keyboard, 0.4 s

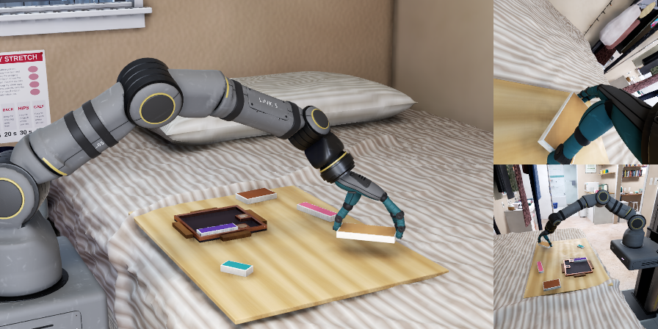R 211 495 1310, 3 100 -1, 95 -3 -31, 81, tips 13 -19 99, 18 93 102, 3 94 103. Base. Camera 546, 0 27 96, 100 2 0

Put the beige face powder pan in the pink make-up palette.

> a83 r1 w55 q13
